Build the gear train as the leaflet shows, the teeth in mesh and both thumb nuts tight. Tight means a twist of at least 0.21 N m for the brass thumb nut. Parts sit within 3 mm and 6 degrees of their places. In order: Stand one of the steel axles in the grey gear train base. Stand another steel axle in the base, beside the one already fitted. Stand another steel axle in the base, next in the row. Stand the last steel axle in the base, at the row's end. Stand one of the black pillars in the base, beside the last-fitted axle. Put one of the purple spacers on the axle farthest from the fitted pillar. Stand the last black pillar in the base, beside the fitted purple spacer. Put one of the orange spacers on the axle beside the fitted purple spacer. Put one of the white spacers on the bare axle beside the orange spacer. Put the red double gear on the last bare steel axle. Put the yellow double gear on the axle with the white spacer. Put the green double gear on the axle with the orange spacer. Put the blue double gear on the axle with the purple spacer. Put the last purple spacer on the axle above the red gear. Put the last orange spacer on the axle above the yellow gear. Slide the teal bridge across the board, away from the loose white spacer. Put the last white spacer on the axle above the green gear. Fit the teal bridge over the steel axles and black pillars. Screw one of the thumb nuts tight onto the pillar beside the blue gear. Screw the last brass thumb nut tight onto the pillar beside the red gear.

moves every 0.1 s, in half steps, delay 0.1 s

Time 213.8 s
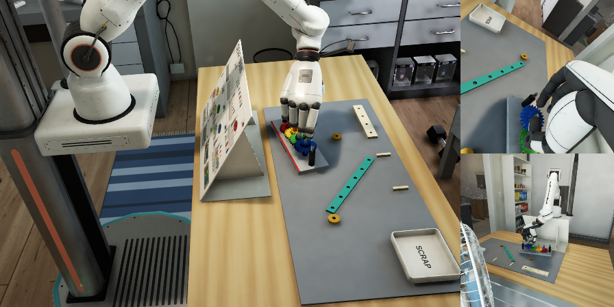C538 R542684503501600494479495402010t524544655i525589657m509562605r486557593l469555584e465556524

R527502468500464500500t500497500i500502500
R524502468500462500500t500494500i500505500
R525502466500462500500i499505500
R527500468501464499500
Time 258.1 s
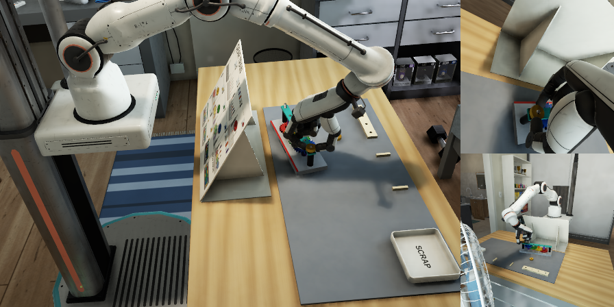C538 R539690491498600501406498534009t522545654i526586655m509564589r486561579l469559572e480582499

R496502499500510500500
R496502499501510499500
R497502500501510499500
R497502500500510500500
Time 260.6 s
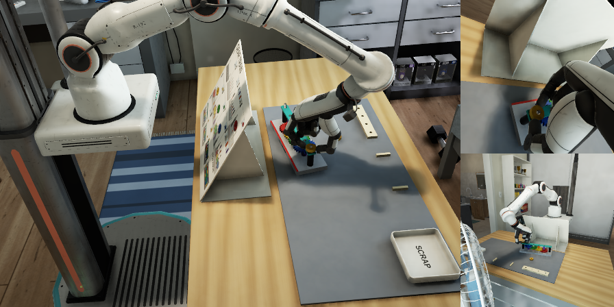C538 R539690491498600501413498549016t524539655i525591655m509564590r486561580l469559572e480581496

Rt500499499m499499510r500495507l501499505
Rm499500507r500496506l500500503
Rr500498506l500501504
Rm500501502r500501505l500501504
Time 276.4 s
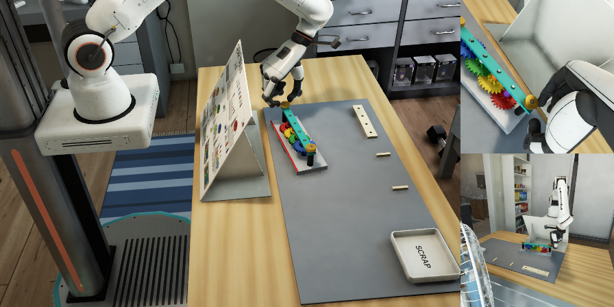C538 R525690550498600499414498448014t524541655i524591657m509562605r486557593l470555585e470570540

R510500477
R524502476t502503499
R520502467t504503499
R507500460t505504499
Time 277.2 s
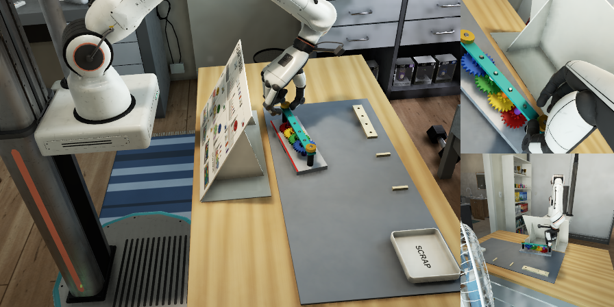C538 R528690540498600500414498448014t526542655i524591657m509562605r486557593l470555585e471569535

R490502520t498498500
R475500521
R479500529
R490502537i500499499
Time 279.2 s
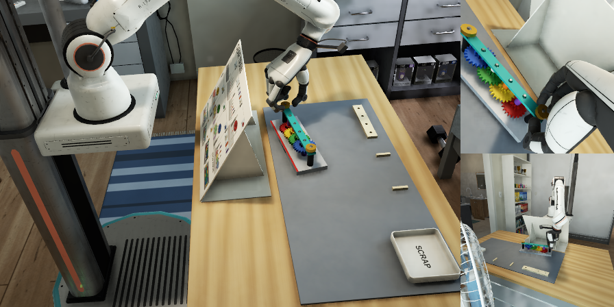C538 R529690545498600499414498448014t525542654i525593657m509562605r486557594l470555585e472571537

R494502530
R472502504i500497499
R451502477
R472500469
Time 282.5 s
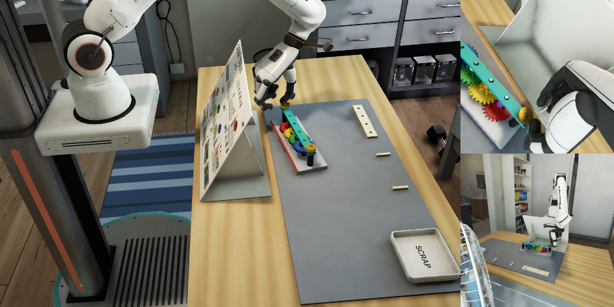C538 R520690547498600499414498448014t524541655i524591656m509562605r486557594l470555585e468566538

R529504475
R520502467
R507502460t506505499
R501502463
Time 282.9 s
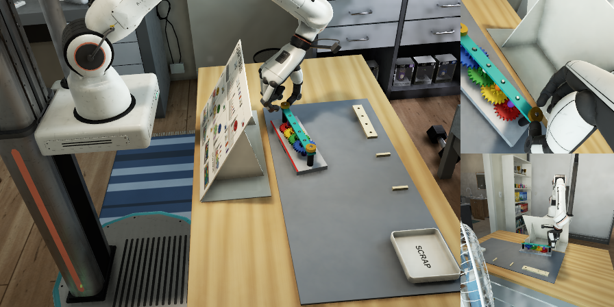C538 R526690544498600499415498448018t522538655i524591656m509562605r486557594l470555585e470568537

R519500491t503508498
R540498518t500507498
R522500526t498502500
R488504519t497498501
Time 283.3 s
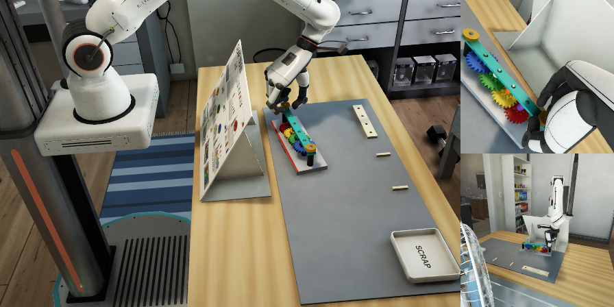C538 R531689542498600499414498448011t528545654i524591656m509562605r486557594l470555585e473572536

R474502519t498496501
R478500526
R489502533
R494502530i500498500
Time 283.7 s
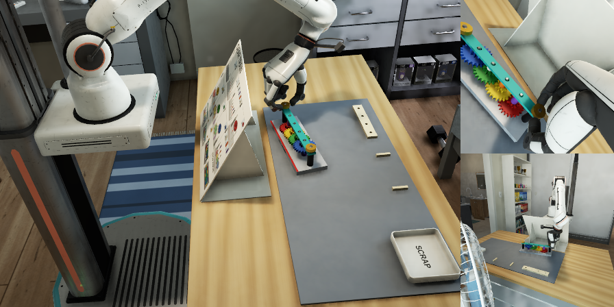C538 R527690546498600499414498448014t525542655i524593657m509562605r486557594l470555585e471571538

R473502505
R454500479i500497500
R473500470i500499500
R510498477t500501500
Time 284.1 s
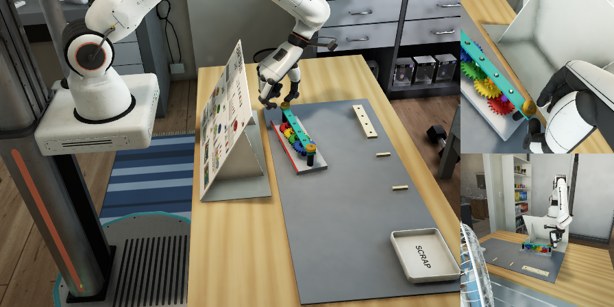C538 R521690547499600499414499448015t524540655i524591657m509562605r486557594l470555585e468566538

R524500474
R518502465t503503499
R508502459t504504499
R501502463t505507498
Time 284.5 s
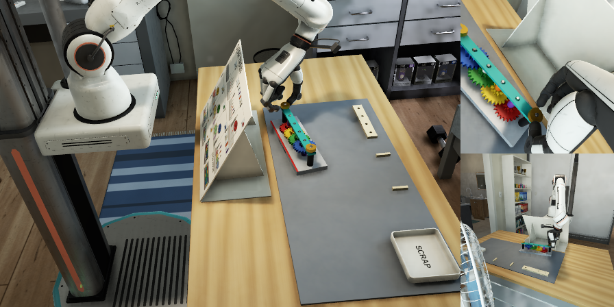C538 R526690544499600499415498448018t521537656i524591657m509562605r486557594l470555585e470568537

R522502491t503508498
R541502521t501507498
R521504527t499501500
R490504520t499498500
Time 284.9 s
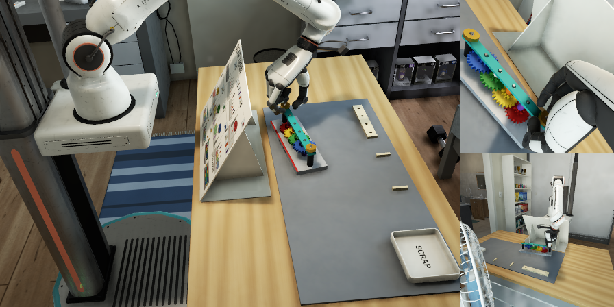C538 R531690542498600499414497449014t526544654i523596659m509562605r486557594l470555585e473573536

R478500521t498497501i501494498
R481498526i501496498
R490498532i501496498
R493500529
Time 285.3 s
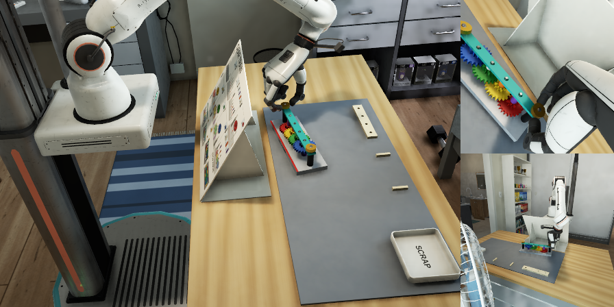C538 R527690546499600499414498448014t524542655i524593657m509562605r486557594l470555585e471571538

R473500503
R455502475
R475500468i499500500
R507500474i499502501
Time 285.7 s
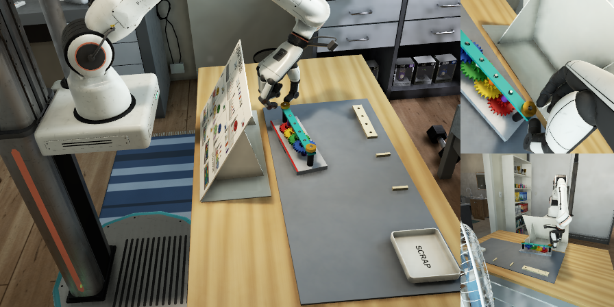C538 R521690547499600499414499448015t523540655i525589656m509562605r486557594l470555585e468566538

R523502472t503503499
R520502467
R508502461t505504499
R503502464
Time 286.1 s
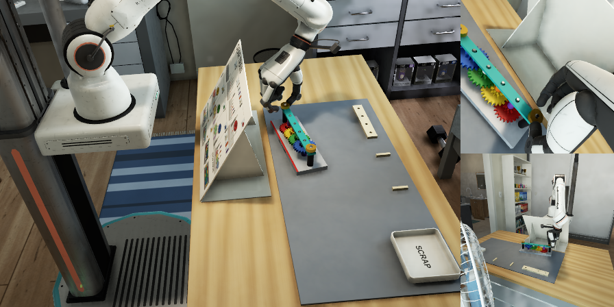C538 R526690542499600499415498448018t523538655i524592657m509562605r486557594l470555585e470567535

R522502493
R543502524t500503499
R522502529t499500500
R488502522
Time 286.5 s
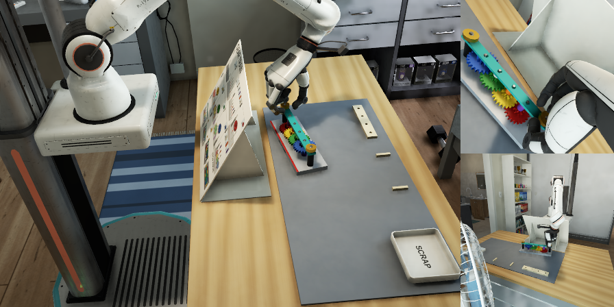C538 R530690541498600500414498448013t526542654i524592657m509562605r486557594l470555585e473572535

R474500522
R479500529
R487502537
R496502534
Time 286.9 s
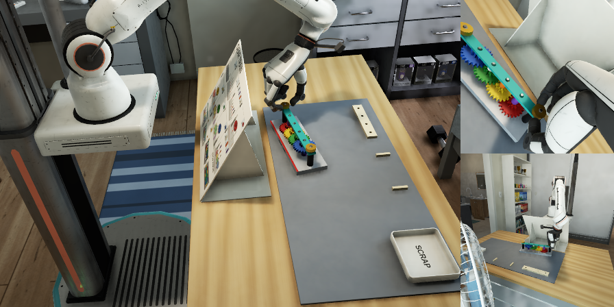C538 R527690546498600499414498448014t525542655i524593657m509562605r486557594l470555585e471571538

R491502510i501497499
R482502487
R490500469
R504498469
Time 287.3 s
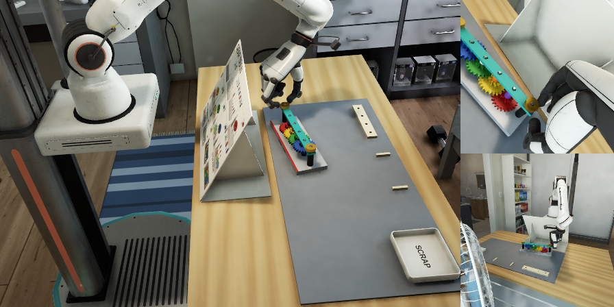C538 R525690548499600499414498448013t525542655i525591656m509562605r486557594l470555585e470569538

R508500480i499500500
hold
R497502497
hold
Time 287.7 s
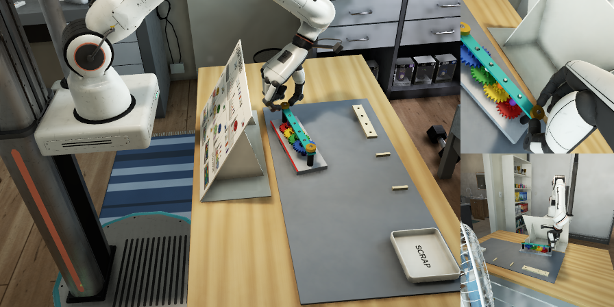C538 R527690545498600500414498448014t524542655i524591656m509562605r486557594l470555585e471569537

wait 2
R494502497i500497500
Ri501495500
R497502497
Ri501495500
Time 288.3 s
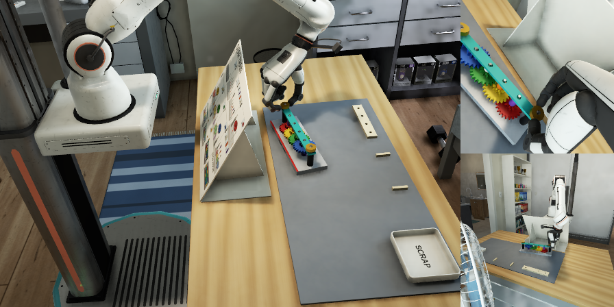C538 R526690545499600499414498448014t524541655i525589657m509562605r486557594l470555585e471569537

Rt500505498i500497498r500500499
Rt501513496i502490495m500500496r500500496l500501497
Rt502520492i503483491l501500496
Rt502522491i503482490m500500495r500500496l501501496
Rt502522491i503481490m500500495r500500496l501501496
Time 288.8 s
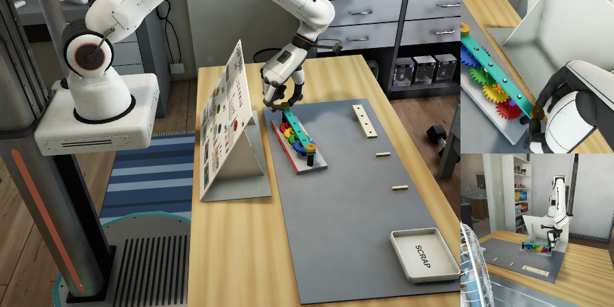C538 R526690545498600499414498448011t524542654i526586656m509562602r486557591l470556582e471569537

Rr500500496
Rm500500496r500500496l500501497
Rm500500496r499501496l500501497
hold
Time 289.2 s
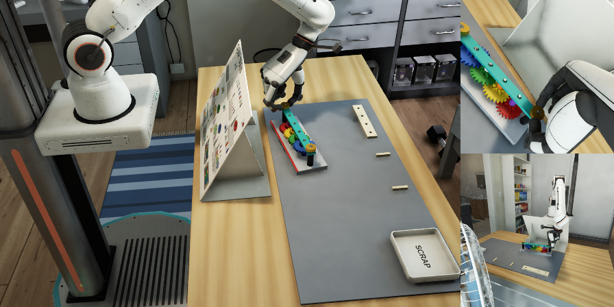C538 R526690545498600499414498448010t524543654i525586656m509562597r486557586l470557578e471569537

Rm500500496r500501496l500501497
R497500497500510500500
R496500499500518500500m500501497r500501497l500501497
R497502497500522500500
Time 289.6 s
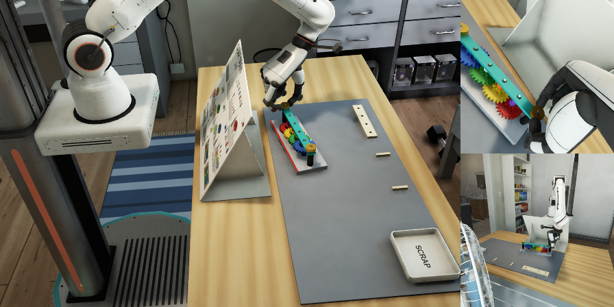C538 R526690545498600499413498451010t524543654i525586656m509562592r486558582l469558574e471570537

R497502497501524499500m500502498r499502498
R497502497501524499500
R497502497500522500500
R497502497501522501500
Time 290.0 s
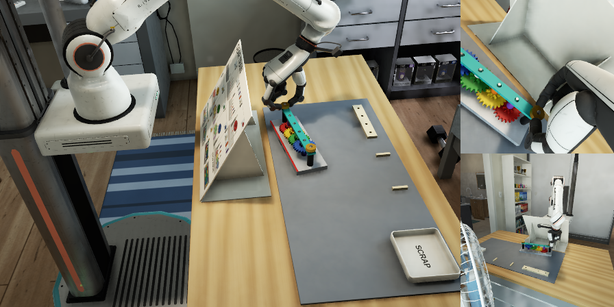C538 R526690545499600499406498466011t523543654i525585655m509564589r486560580l469559572e472571535

R497500497503524500500
R497500497501524499500
R497500497500524500500t506521491i503483492r500501499
R499500499500524500500
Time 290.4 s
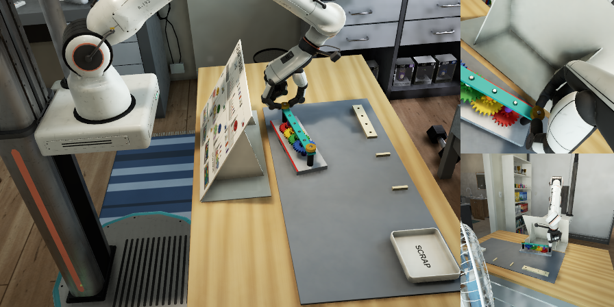C538 R526690545498600500401498485010t521543654i525584655m509564589r486560580l469559572e474572532

R499500499501524499500
R497500497501524499500
R497500497501524499500
R497500497503524500500t508521491i503484492
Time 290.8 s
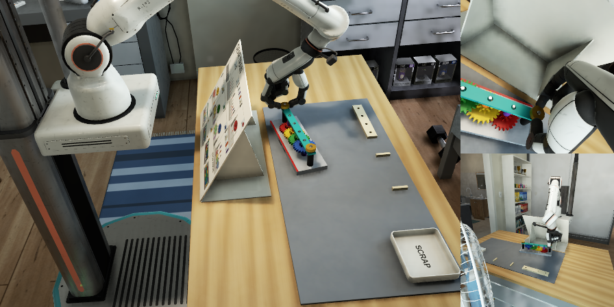C538 R526690545498600500400498500010t521543654i525584655m509564589r486561579l469559572e474572530

R498500496503524500500
R498500496500518500500
R497500497500512500500
R499500499501510499500
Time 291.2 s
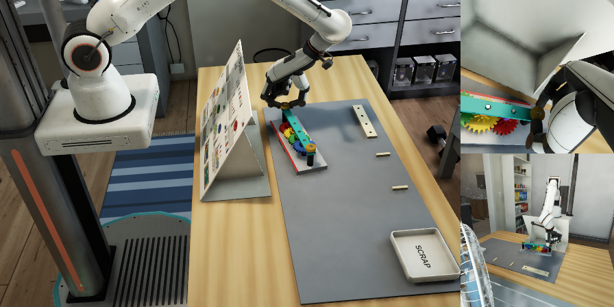C538 R526690545498600500401498515010t521543654i525584655m509564589r486561579l469559572e475571527

R497500497501510499500
R497500497501508499500
R499500499500508500500
hold
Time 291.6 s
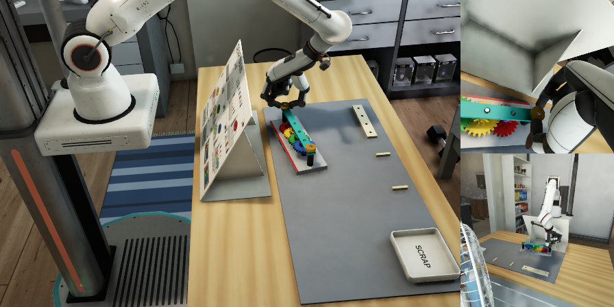C538 R526690545498600500402498521010t521543654i525584655m509564589r486561579l469559572e475571526

hold
Rt506516493i502488494
R497500497t502506498i500496498
Rt500499500i500501500
Rt500499500
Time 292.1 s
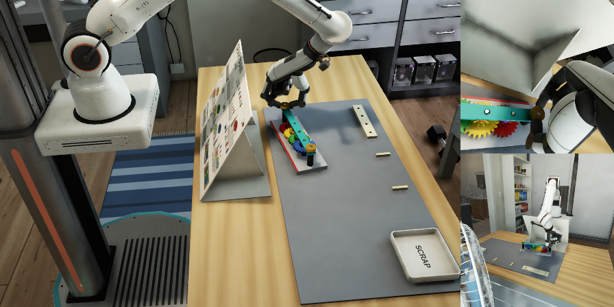C538 R526690545498600500403498523011t521543655i525585656m509564589r486561579l469559572e475571526

Rt501499500i500501500
R499502499t501498500i500502500
Rt501495501i499507500m500499502r500499502l500499502
Rt502495501i499509500m500499508r500496504
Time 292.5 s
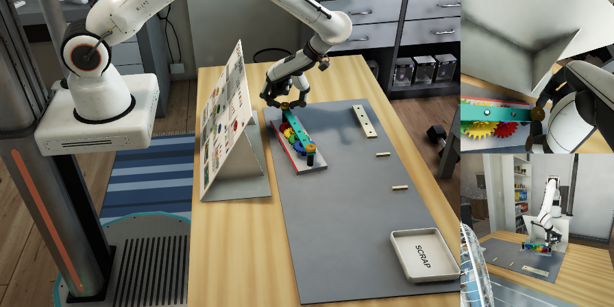C538 R526690545498600500403498523015t521540655i525588656m509564589r486561579l469559572e475570526

Rt502498500i499506501m500499508r500498509l501497507
Rt502502499m500500509r500499506l501498505
Rm500499508r500500504l502497505
Ri500499500m500499507r500500503l501498504
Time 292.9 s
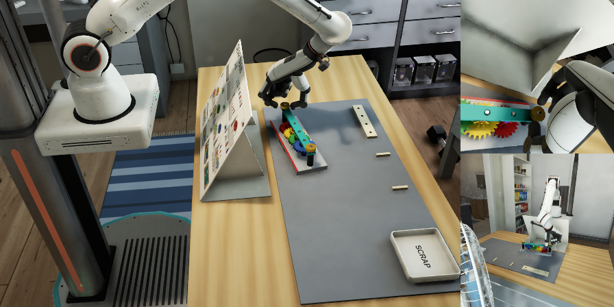C538 R526690545498600500403498524020t523538655i524595657m509563600r486558587l469556579e475571526

hold
R499500499501494499500r500500503
R497500497501486499500r500500503l500501502
R496500499500476500500r500500503
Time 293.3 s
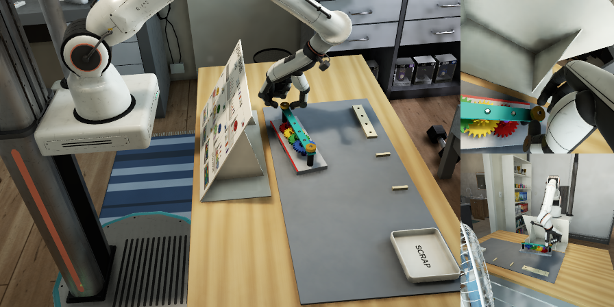C538 R526690545499600501402498520018t524539654i524594657m509562605r486557591l470554582e475570526

R497500497499470501500l500501502
R499502499500466500500
R499502499500464500500r500500501
R497502497499462499500
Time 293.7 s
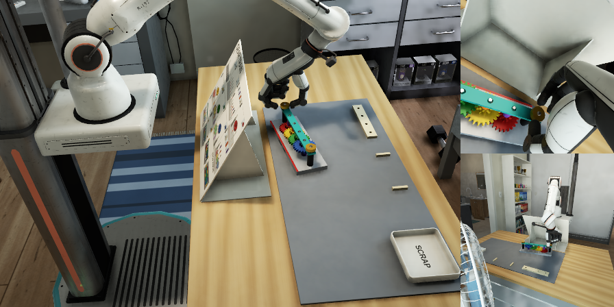C538 R526690545498600501400498494018t524539654i524594657m509562605r486557593l469555584e474571530

R496502499499464499500
R496502499497464500500
R499500499499464501500
R497500500499464501500
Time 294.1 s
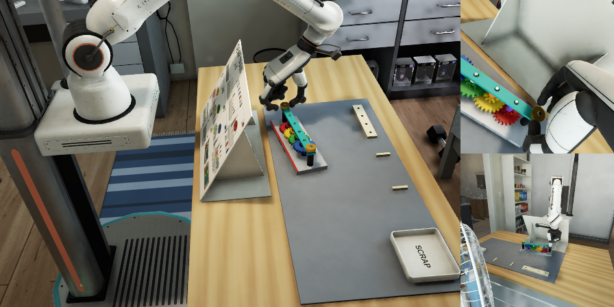C538 R526690545498600500405499470018t524539655i524594657m509562605r486557594l469555584e473571533

R496500499499468499500
R496502499499476499500
R499500499500484500500
hold
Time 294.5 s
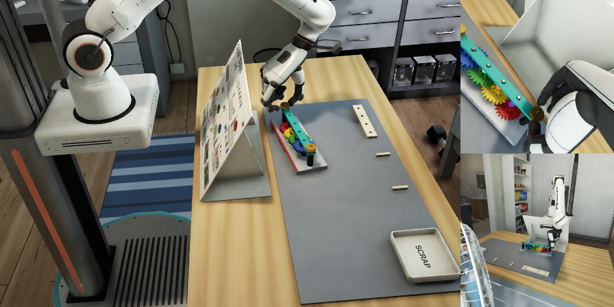C538 R526690545498600500414498450018t524539655i524594657m509562605r486557594l469555584e471569537

hold
R497502497499500499500
hold
hold
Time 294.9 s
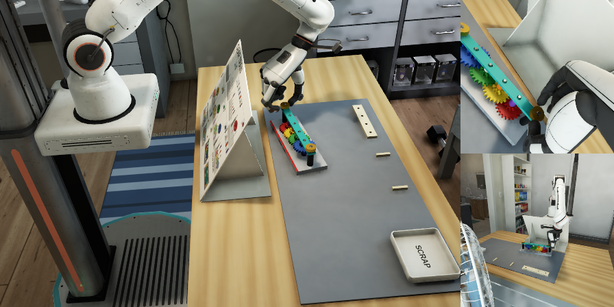C538 R526690545499600499415498448018t524539655i524594657m509562605r486557594l469555584e471569537

hold
Rt500503500i500497500
R499500499t501505500i501495500
Rt501501500i501495500
Rt500499500i500495500
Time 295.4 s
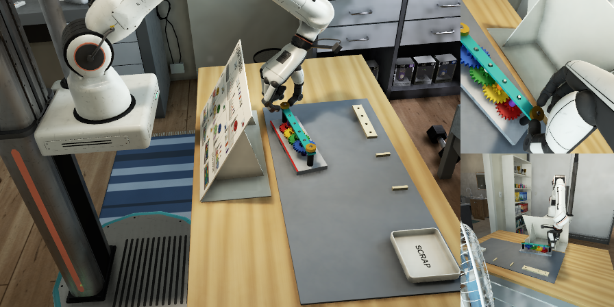C538 R526690545499600499414498448014t524541655i525591657m509562605r486557594l469555584e470569537

Ri500495500
Ri500495500
Ri501495500
Rt500502499i500499499
Rt501510497i501493496m500500498r500500498l501500498
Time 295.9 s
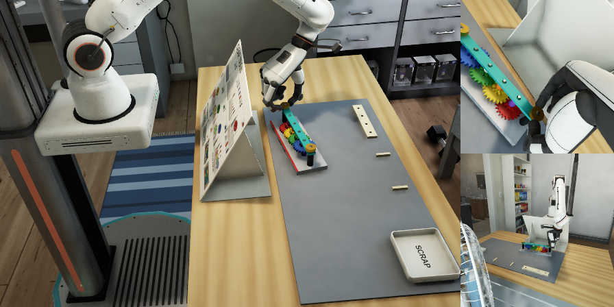C538 R526690545499600499414498448013t524540655i525585657m509562605r486557594l469555584e470569537

Rt502518494i503486492m500500495r500500496l501501496
Rt503522491i504481489r500500496
Ri504482490m500500495r500500496l501501496
Rt503521491i503481490m500500496r500500496l501501497
Rm500500496r500500496l501501497
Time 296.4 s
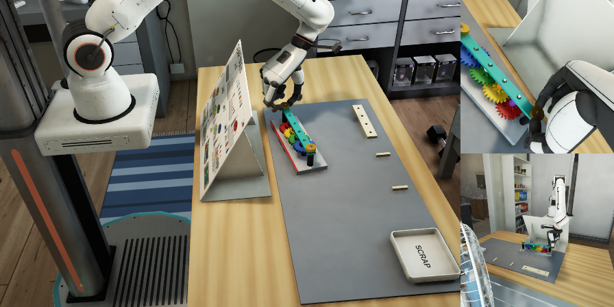C538 R526690545499600499415498448009t524543654i527584656m509562600r486557589l470556580e471569537

Rm500500496r500501496l500501497
R497500497500502500500m500500496r500501496l500501497
R497500497500510500500m500500496r499501496l500501497
R499500499500518500500m500501496r499501496l500501497
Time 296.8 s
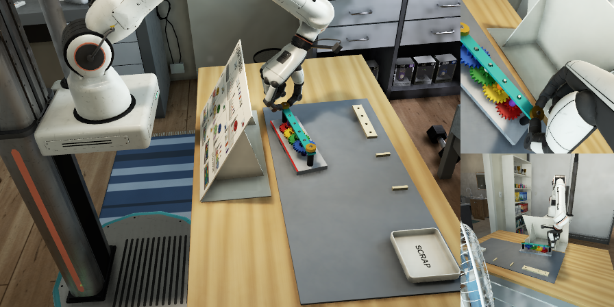C538 R526690545498600499414498448009t524543654i525584656m509562594r486558584l470558576e471569537

R499500499501524499500
R497500500501524499500
R497500500501524501500m500501499r500502498l500501499
R497500500501524501500
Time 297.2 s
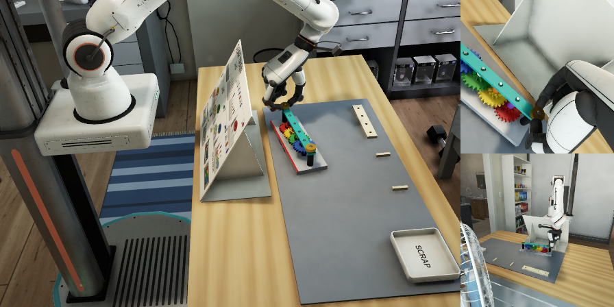C538 R526690545499600499408498462010t522543654i525584656m509563590r486559581l469559573e472570535

R497500500501526499500
R497500500501524499500
R497500500500518500500
R497500500500512500500
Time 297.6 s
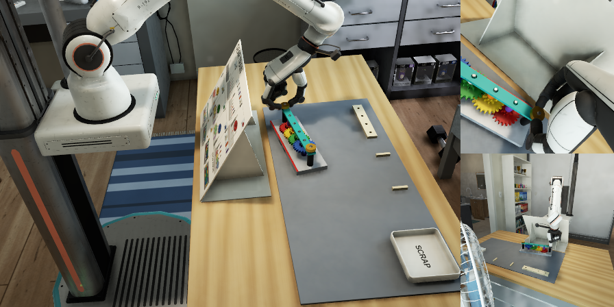C538 R526690545498600500402498478010t521543654i525584656m509564590r486560579l469560572e473571533

R497500500501510499500
R499500499500498500500
Rt508521491i504481491
hold
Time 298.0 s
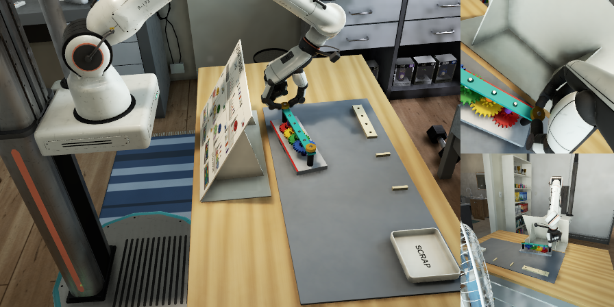C538 R526690545498600500402498482010t520543654i525584656m509564590r486560579l469560572e474571532

hold
hold
R497502497501500499500t503512496i500489495
Rt500501500i499499500
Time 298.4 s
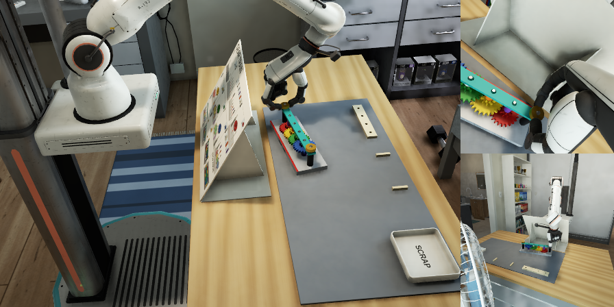C538 R526690545498600499402498481010t523543654i529584656m509564590r486560579l469560572e474572533

Rt500499500i500501500
R499502499501500499500t500499500i500501500
R499502499501494499500t500499499i500502499
R499500499500488500500t500498500i500502500
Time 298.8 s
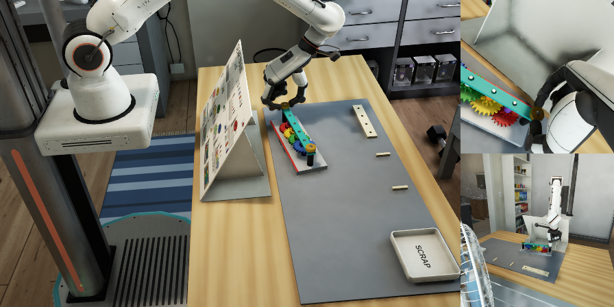C538 R526690545498600500402499480013t522540655i528586657m509564590r486560579l469560572e473571533

R499500499500478500500t501494500i499509500m500499505r500498503l500499502
R497500497500472500500i497508500m500499508r500497509l501497507
R497500497499468499500t502499500m500500508r500499507l500498505
R497500497499470499500t501503500i497501500m499500508r500499504l501498507
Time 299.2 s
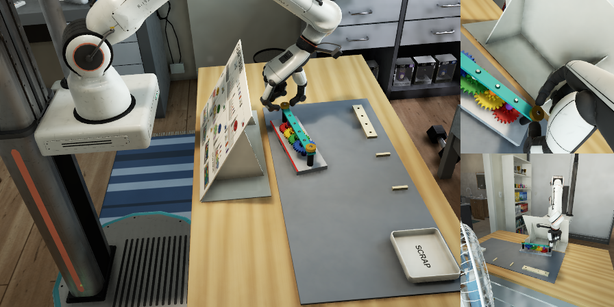C538 R526690545498600500406499466022t522535654i527593657m509563594r486558583l469558575e472570535

R499500499500476500500t501504500m499499507r500500503l500500504
R497502497500484500500m500499506l500500502
Rm500500503r500500503l500500502
Rm500500502r500500503
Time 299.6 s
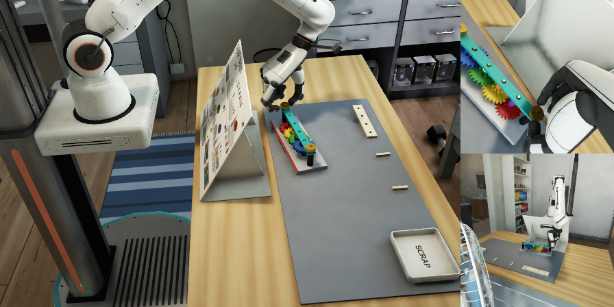C538 R526690545499600500414499449018t524539654i524595657m509562604r486558589l469557581e470569537

Rr500500503
Rr500500503l501499501
Rl501499501
R501502499l501499501
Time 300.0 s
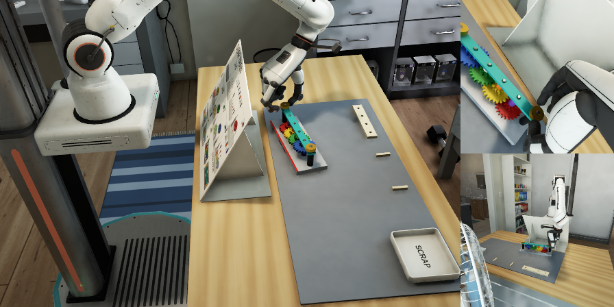C538 R526690545499600500414499449018t524539654i524595657m509562605r486557593l469556583e470569537

Rt500502500i500497500l501500501
Rt501504500i501495500
R499500499i501495500
Rt500503500i500495500
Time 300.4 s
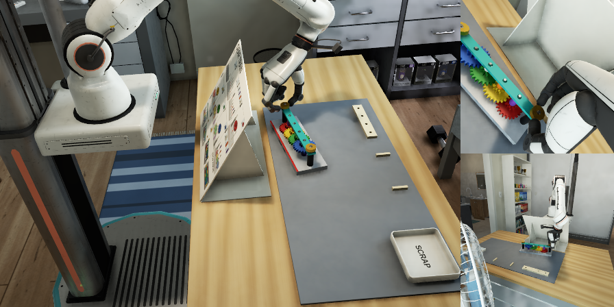C538 R526690545499600500414499449014t524541655i525592657m509562605r486558594l470556584e471569537

Rt499498500i500495500
Rt500497500i501495500
Rt500499500i500499500
Rt501508497i501493496m500500498r500500498l500500499
Rt501516494i502486492m500500495r500500496l500500496
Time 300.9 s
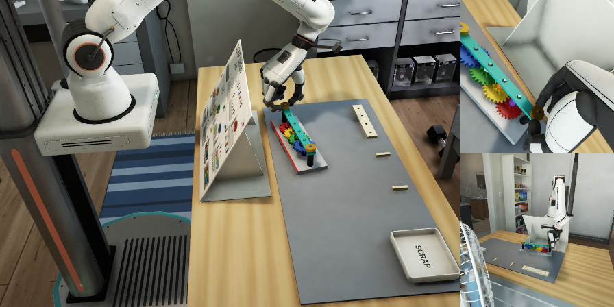C538 R526690545499600500414499449013t524540655i525587657m509562605r486558594l470556584e471569537

Rt502521491i504481489r500500496
Rt502519492m500500495r500500496l501501496
Rt502520492i503481490m500500496r500500496l501501496
Ri503481491m500500496r500500496
